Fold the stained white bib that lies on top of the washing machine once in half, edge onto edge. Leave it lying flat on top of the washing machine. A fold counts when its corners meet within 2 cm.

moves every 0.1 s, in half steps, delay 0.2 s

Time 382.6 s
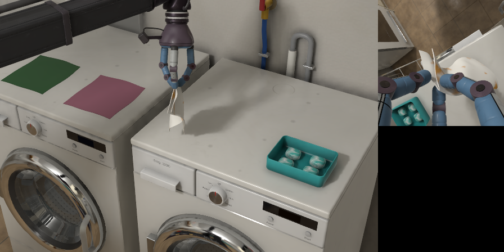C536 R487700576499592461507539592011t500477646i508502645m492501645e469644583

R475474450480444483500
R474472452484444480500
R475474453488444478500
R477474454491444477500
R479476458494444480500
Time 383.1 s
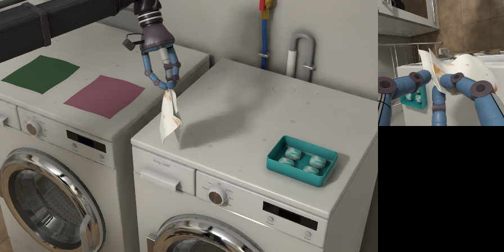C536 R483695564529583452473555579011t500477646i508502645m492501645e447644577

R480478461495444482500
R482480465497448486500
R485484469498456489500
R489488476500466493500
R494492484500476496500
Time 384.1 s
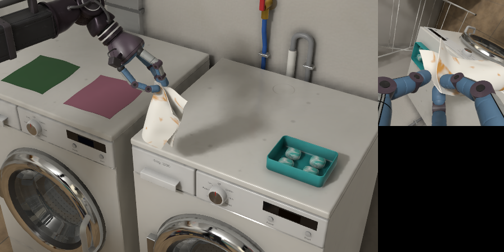C536 R478688552566572477445567550011t500477646i508503645m492501645e419644549

hold
hold
hold
hold
hold
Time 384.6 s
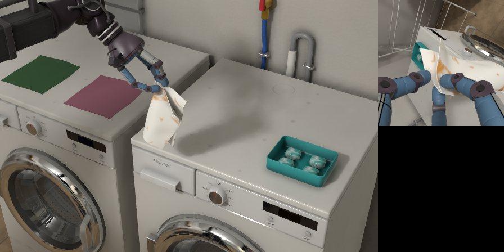C536 R478688552566572477445567550011t500477646i508503645m492501645e419644549

hold
hold
hold
hold
hold
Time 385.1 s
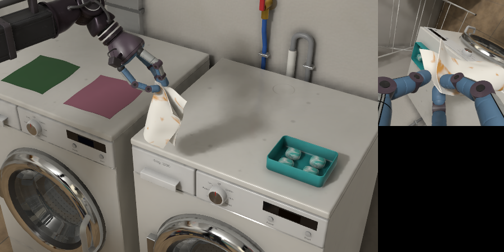C536 R478688552566572477445567550011t500477646i508503645m492501645e419644549

hold
hold
R500506500e498508499
R500516500e498518499
R500528500e498530499
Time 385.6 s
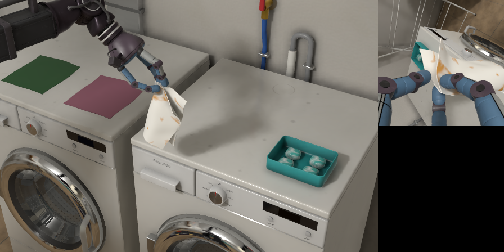C536 R478688552566572477445567550011t500477646i508503645m492501645e419644549

R500540500e498540499
R500552500e501548498
R500562500e504554498
R500568500e505554496
R500564500e504554498
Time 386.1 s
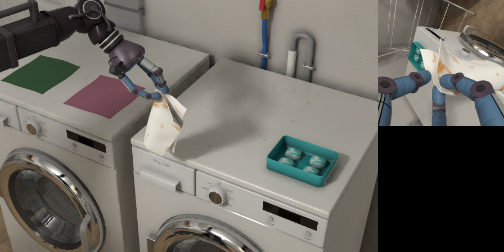C536 R478694552566572477445566550011t500477646i508503645m492501645e419650549

R500562500e501554498
R500560500e498554499
R499562502e501554498
R499562502e500554500
R500562500e500554500
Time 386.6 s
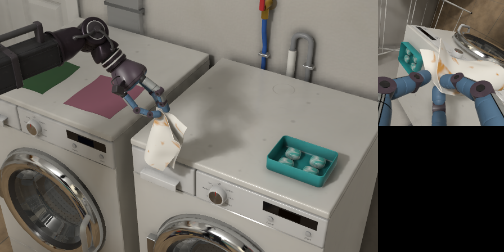C536 R478707552565573478444565551011t500477646i508503645m492501645e420663549

R500560500e498554499
R500560500e498554499
R500562500e498554499
R498560499e498554499
R498560499e499554497
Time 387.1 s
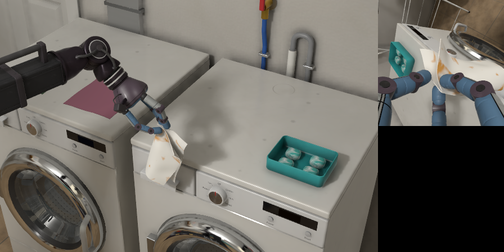C536 R478720552565573478444565551011t500477646i508503645m492501645e420675549

R500560500e498554499
R500560500e500554500
R500562500e501554498
R500560500e500554500
R500556500e498554499
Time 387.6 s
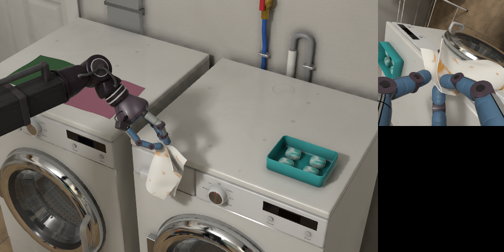C536 R478732552565573478444565551011t500477646i508502645m492501645e420688549

R500548500e494554501
R500536500e494542501
R500520500e497524501
hold
hold
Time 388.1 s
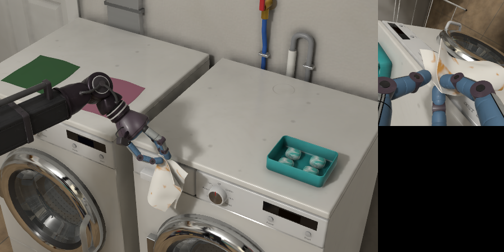C536 R478744552566572477445566551011t500477646i508502645m492501645e419700549

hold
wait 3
R507500514
R518500528
R527500546
R535500556
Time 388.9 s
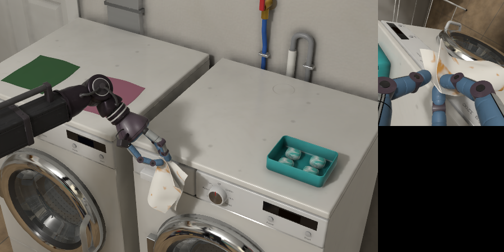C536 R478744552566572477445567550011t500477646i508502645m492501645e419700549

R540500564
R543500570
R545500574501498498500
R545498574
R545500574
